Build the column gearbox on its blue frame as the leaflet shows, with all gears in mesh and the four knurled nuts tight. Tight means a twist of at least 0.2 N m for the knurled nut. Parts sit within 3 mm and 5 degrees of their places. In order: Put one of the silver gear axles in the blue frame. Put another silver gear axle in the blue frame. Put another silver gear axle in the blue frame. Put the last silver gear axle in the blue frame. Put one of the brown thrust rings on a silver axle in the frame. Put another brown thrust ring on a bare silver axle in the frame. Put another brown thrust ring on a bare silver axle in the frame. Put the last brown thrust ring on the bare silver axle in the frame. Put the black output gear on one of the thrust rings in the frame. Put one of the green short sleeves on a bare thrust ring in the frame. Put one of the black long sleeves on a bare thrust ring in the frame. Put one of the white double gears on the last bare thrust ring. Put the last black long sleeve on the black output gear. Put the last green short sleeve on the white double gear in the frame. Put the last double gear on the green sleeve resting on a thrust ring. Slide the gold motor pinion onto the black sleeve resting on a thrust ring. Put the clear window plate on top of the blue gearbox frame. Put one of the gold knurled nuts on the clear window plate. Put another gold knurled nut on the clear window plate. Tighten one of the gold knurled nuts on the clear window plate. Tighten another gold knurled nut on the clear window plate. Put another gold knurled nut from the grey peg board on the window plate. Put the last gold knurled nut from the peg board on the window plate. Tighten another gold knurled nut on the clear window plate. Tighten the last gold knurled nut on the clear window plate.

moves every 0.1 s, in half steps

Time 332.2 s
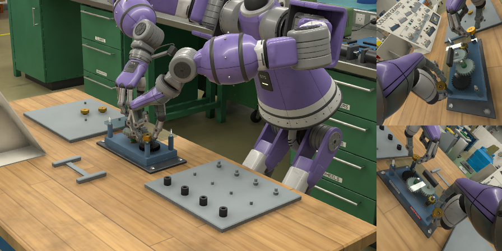C520 R463640670500600500453500412022t514528624i522564626m506565626r490543556e449569759 L476641623500600500595500468019t517470624i528437625m505436626r490457556e570579603

R496502502500456500500t499498500i499501500m500502500 L500500500500454500500t501501500i500498500m499498500
R498500502500446500500t499494499i500506499m500507499r500499503e505492524 L500500500500446500500t500506500i500493500m500493499r500501503
R500500502500440500500t500494499i501507499m500505499r500499505 L500500502500442500500t499507500i498493500m501493499r500502506
R500500500500444500500t501496500i502507499r500499506e503494508 L500500502500446500500t498506500i497495500m502496499r500503507e489480505
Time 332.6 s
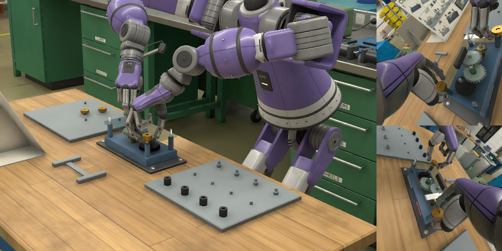C520 R462641670499600500490500400033t513522624i522570625m506571625r490542559e449568763 L476641624500600499600500507032t517476624i527431625m505429625r490459560e570574603

R498500500500456500500t501499500i502503500r500499506 L500500500500456500500t498502500i496498500m501499500r500501506
R498500500500466500500t501505500i501497500m500496500r500499506 L498498500500466500500t498495500i497505500m501504500r500501505
R500500500500476498500t501505500i500497500 L500500500502474500500t499495500i498505500r500500503
R500500498500482500500i500496500m500496500 L500500500500482500500m500504500
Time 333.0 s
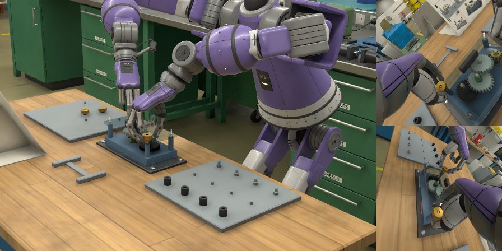C520 R462641670500600500514500401027t515526624i523569625m506568625r490540566e449569764 L476641623500600500595500531026t515473624i524434625m506432625r490460566e567572604

Rt500503500i500496500m500495500 Lt500497500i500504500m500504500
R500500500t500503500 Li500499500m500504500
Ri500496500m500495500 Lt500497500i500499500m500504500
Rt500503500i500496500m500495500 Lt500502500m500504500
Rt500498500i500496500m500501500 Lt501490498i499507499m500504499r500500499
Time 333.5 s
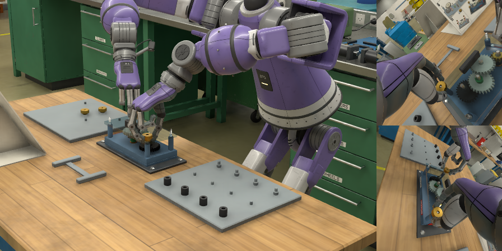C520 R462640670499600500516500401021t515528624i524564625m506563626r490540566e449570764 L476641623500600499595500533023t515472624i524433625m506436625r490460566e567573604

Rt500504499i500499500m500497499 Lt502479493i498513497m500510496r500500497
R500500502500504498500t502521493i499491497m500490495r500500498 Lt502481494i499511497m500508496
R500500502500514498500t504531488i498486495m499484493r500500497 L500500500500504500500t502479492i499511496m499510495r500500497
R500500500500526500500i498486495 L500500500500510500500t503475490i498513495m499512494r500500497
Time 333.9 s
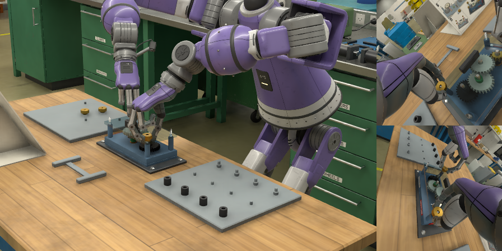C520 R462641670500600500509500400017t514531623i524563625m506563625r490541564e449569764 L476641623500600499595500530018t515469623i524436625m506437624r490460562e567573604

R502500500500540502500t504528489i497485495m499484493r500500497e500500500 L500500500500516500500t503473489i498514495m499513494
R500500500500550502500t506532487i497484494m500482492r500500497 L500498500500520500500t503472489i497515495m500514494r500500497
R500500500500554500500t508536483i496482493m500480490 L500498500500520500500r500499497
R500500500500556500500t510539480i496480491m499479489r500500497 L500500500500520500500
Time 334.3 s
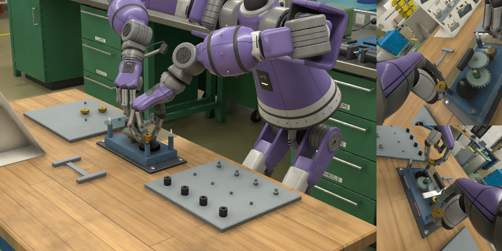C520 R462641670499600500479500402016t510532623i524563625m507562625r490541561e449570763 L476641623500600499598500519017t517469624i523436625m506438624r490460559e569573604

R502498500500556500500t512539480 L500500502500522500500e504498500
R502498500500550500500r500501497 L500498502500522500500i498516495m499512495r500499498
R504498502500540500500t515539480r500501497e499496472 L500498502500520500500t500468486i498518494m499514494
R506498501500528500500 L500500502500520500500t500464483i498520493m499515493
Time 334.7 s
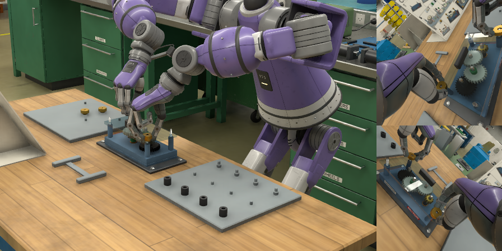C520 R462641670499600500443500418013t506533622i523561624m511561625r490541557e448570759 L476641623500600499600500502016t519469624i523436625m505439624r490458557e570573604

R506498499500514500500t518538480i497481492m494478488r500501498 L500500502500522500500t500461480i497522491m500516492r500499499
L500500502500522500500
Rt520536481i497480492m496482490r500501499 L500498502502522502500t499461480
L500498502502522502500t497461480
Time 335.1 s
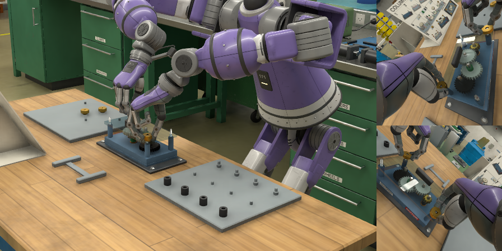C520 R461641670499600500440499420009t506535622i523562624m505555623r490543556e448570757 L476641623500600500599500486015t521468624i522436625m505440624r490457556e570574603

Rt521536480i497479491m499486492 L500500502500522500500
R510498497i497478490m501492495 L500500504500522500500
L500500504500522500500
Rt510534482i498480492m498491495 L502498504500520500500t494461480
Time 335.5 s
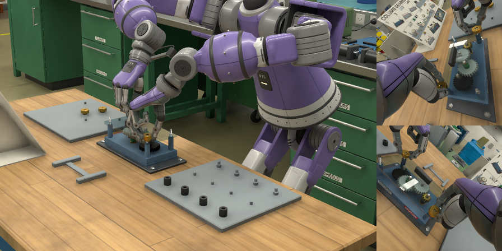C520 R460641671499600500440499420004t510537622i523563625m506549619r490543556e448570758 L476641623500600499596500471015t521468624i522436625m505441624r490457556e570577603

R515498492500498498500 L502500504500516500500
L500500504502512500500
R513498493t512535482i498476491m500491497 Lt493461480m501514493
L502498504500504500500
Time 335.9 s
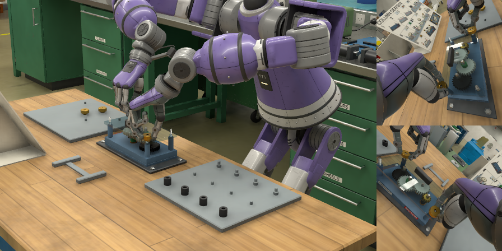C520 R461641671499600500439499421002t507538621i522563625m505548620r490543556e448570758 L476641623500600500594500466016t521468624i522436625m506440624r490457556e570578603

Lt492461479
Rt514537480i497475490m500490495
R513498494500494498500t509524490i498484495m501494497 L502500504500500500500t494475490i499514495m499509496e498494500
R513500494500486498500t502504499i500498499m500499499e502496500 L502500504500492500500t499496499i500502499m500502499e500486502
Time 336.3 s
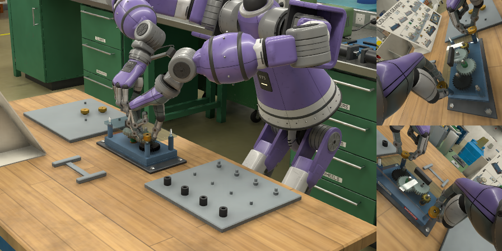C520 R460641671499600500440499420002t508537622i523562626m506547620r490543556e448570758 L476641623500600499594500467016t521469624i523436625m506440624r490457556e570578603

R515500494502478498500t500499500i500501500m499501500 L502500504500482500500t500501500i500499500m500499500
R515500494502474498500i500502500m499502500 L502500504502474500500t500501500i499498500m501498500
R513500494500466498500t500499499i499502499m499503500 L504500504502462500500t500501500i499498500m500498500
R513500494500454498500t500499499i499502499m500505501 L504502502500446498500t500501500i500497500m500498500
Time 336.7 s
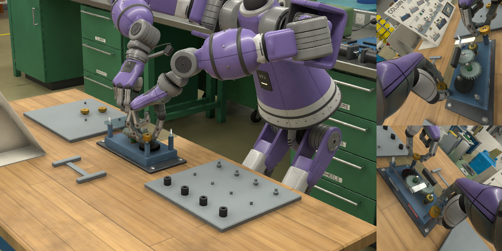C520 R461641671499600500458500409007t507534622i523566626m505547619r490543556e449570761 L476641624500600500599500490022t521472624i522434625m506437625r490457556e570574603

R511500495500444498500t502493500i500506499m499516503r500499503 L504500502500438500500t499506500i500494500m500493500r500501503
R511500495500440498500t505490502i501509500m499524506r500498506 L502500500500444502500t496506500i501495500m500492500r500502506e485482508
R511500495500442500500t506491502i501508500m500530508r500498508e503490506 L502500498500456500500t494496500i501504500m500499500r500502510
R510500495500450498500t505494502i501502500m502532509e502492498 L502500498500468500500t495495500i501504500m500499500
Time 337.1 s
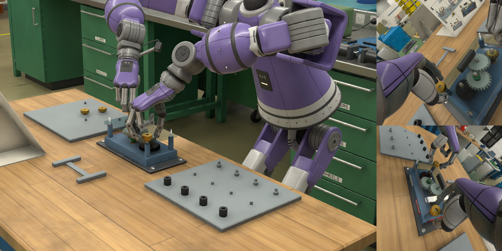C520 R461640671499600500497500400029t512525624i523575625m504563622r490540562e449569765 L476640624500600500596500526028t516474624i523432625m506431625r490460564e567570605

R509504493500462498500t504505501i500496500m503514509r500500505 L502500498500480500500i501504500m500499500
R502502496500472500500m502499501r500500503 L502502498500490500500t500495500i501505500r500500501
R500498500500480500500i500496500m500494499 Lt500496500i501500500
Rt500501500i500496500m499494499 Lt500499500i500501500
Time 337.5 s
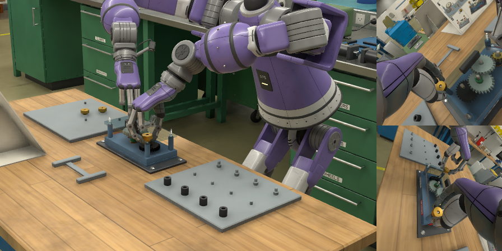C520 R462641670499600500516500401027t515528625i524570625m506571625r490540566e449570764 L476641624500600500594500533024t514471625i524434626m506429625r490460566e566570605

Ri500496500m500494500 Lt502482494i498509497m500509498r500500498
Ri500496500m500495500 Lt504467485i497517494m499516494r500500497
Ri500496500m500495500 Lt506459479i497522492m499520492
Ri500496500m500495500 Lt505461479i497522491m499515493r500500497
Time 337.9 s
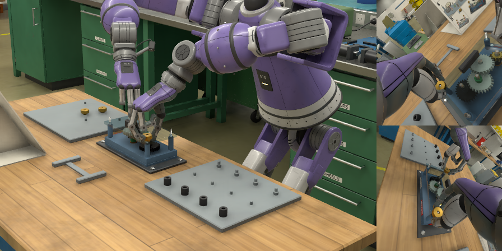C520 R462640670500600500516500401023t515528625i524565625m506565626r490540566e449570764 L476641624500600500594500533017t515467624i525435625m505436623r490460563e566570605

Ri500496500m500497500 Lt505461479i496523491m500515494r500500497
Ri500498500m500500499
R498502500500504500500t502517495i499493498m500492496r500500499 L498498498500504500500r500500497
R498500500500508500500t504533487i498486495m499484493r500500497 L498498498498510500500
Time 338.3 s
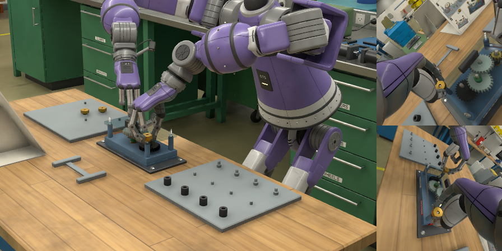C520 R462641670500600500514500401019t515529624i524563625m506564625r490540566e449570764 L476641624500600500595500531017t515467624i523435625m505436624r490459560e567570605

R500500500500514500500t504535485i497484494m499482492 L498500498498514500500
R500500500500518500500t503530488i498486495m499485494r500500497 L498500498500518500500t504461479i498524491r500499497
R500500500500520500500t503532486i497484494m500484493r500500497e504484496 L498498498500522500500
R500500498500522500500t503530488i498485495m500485494 L498498500500522500500
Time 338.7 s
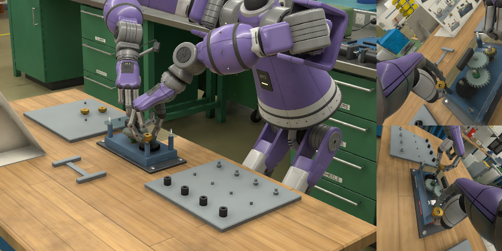C520 R462641670500600500503500400017t515531624i524563625m506563625r490540562e449568764 L476641624500600499598500520016t517467624i526436625m505436624r490459557e568570604

R500500498500522500500r500500497 L496498500500522500500t502461479i495522491r500499499
R498500500500520500500m499485493r500500497 L496500500500522502500
R498500500500520500500t507534485i497485494m498483492 L496498500500522502500
R498500500500520500500t508536483i497484493m498481491r500501497 L496498502500522500500
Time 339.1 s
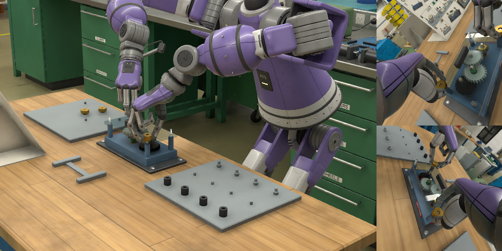C520 R463641670500600500485500401016t512531624i524561625m505563625r490541558e449567763 L476641623500600499600500503015t517466624i528437625m505437623r490458556e569571604

R498500500500522500500t509538482i496483493m499480490 L496498502500524500500
R498500500500522500500t510541479i496481492m500479490 L496498502500524500500
R498498500500522500500m500479489r500501499 L496498504500522500500
R498498500500520502500t511541478 L496498504500522502500
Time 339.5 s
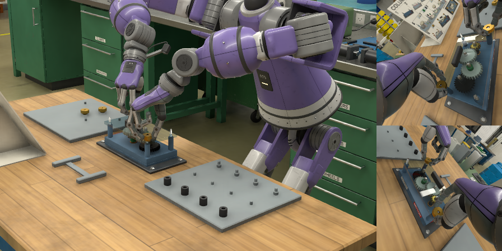C520 R463641670500600500470500405013t511532623i525562625m500558624r490542556e449568763 L476641623500600499599500488015t519467624i527437625m505438623r490458556e570572604

R498498498500520502500i496479491m505486492r499501499 L496498504502524502500t499462480r500499500
R498498498500522500500 L498498502500524500500
R498500498500522500500 L496498500500522500500
R500500498500520500500 L496498502500522500500
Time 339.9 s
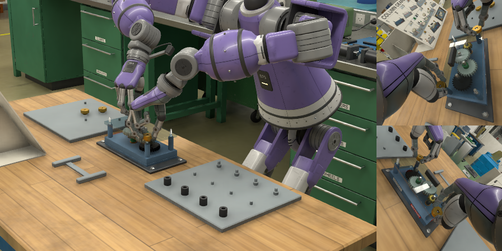C520 R462641671500600500456500410013t510533623i527561625m504560624r489543556e449569761 L476641623500600499596500473014t519466624i527439625m505437624r490457556e570575603

R500498498500516500500t513539479i493479490m501482491r500501500e501494488 L496498502500520502500t497462479m501514493
R500498498500512500500 L496498502500514502500
R500500498500508500500 L498498502500508500500
Rt513540479i500476490m499484492 Lt495463480i493520491
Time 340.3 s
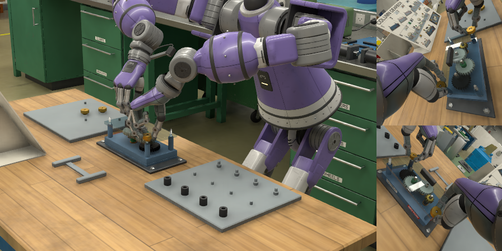C520 R461641671499600500448499414014t512532624i518564625m506558624r489544556e449568759 L476641623500600499594499466014t520466623i527439625m505437623r490457556e570577603

hold
hold
R510498495500490500500t508531487i497481493m500495497 L498498500500494502500t496471487i496516494m501511495e496490500
R510498495500480500500t503511497i497493498m501500500 L498498500500486502500t497489497i499506499m500504499e496482504
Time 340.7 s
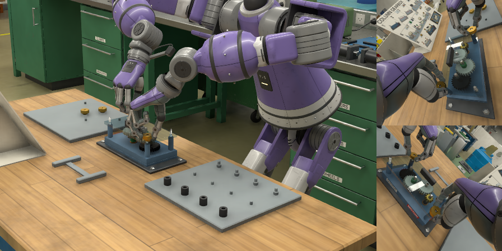C520 R461641671499600500451499413011t513532624i525564625m504553622r489544556e449568760 L476641624500600499595500469015t520467624i526438625m505437624r490457556e570576603

R510498495500472498500t500499500i498501500m500502501 L498496500500480502500t500501500i501500500m500499500
R510500495502462498500t499498500i499501500m500503501 L498494500500478500500t500501500i500499500
R510502497502446498500t499498500i499501500m500504501 L498494500500484500500t500501499i500498499m500498499
R510500497500434498500t499498500i499502500m500505501 Lt500500499i500497500m500498500
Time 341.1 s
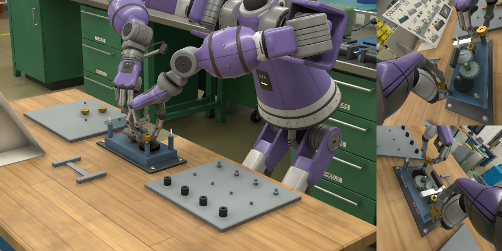C520 R461641671499600501474501403016t513530624i523567626m504553622r489544556e449568763 L476640624500600499598500481020t520471624i526437625m505435624r490457556e570572604

R510498495498438498500t500494500i499505500m500512502r500499502 Lt500505499i500494500m500494500r500501501
R510498495498452498500t502503501i500499500m502506504r501497511e497516506 Lt497509500i499492501m501492502r500501505
R508500499500464500500t502506501i501499500m502501503r501497510e496518502 Lt496510500i498494500r500503507
R500500502500476500500t502506500i501499499m502503501 Lt496505500i498496500m501498501r500502507
